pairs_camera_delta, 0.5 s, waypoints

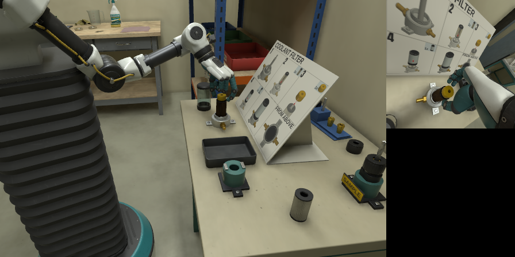R 103 -119 917, 2 85 53, 86 26 -45, 45, tips 15 17 124, 24 77 126, 6 77 126, -10 40 66, -21 39 59. Base. Camera 491, -2 -86 -52

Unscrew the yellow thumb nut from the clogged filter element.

position x=+1 y=-1 z=+1 rotation rx=+0.2 ry=+48.7 rz=+30.1 grip=+1 thumb thumb_x=+0 thumb_y=+0 thumb_z=+0 index index_x=+0 index_y=+1 index_z=+0 middle middle_x=+0 middle_y=+0 middle_z=+0 ring ring_x=+0 ring_y=+0 ring_z=+0 little little_x=+0 little_y=+0 little_z=+0
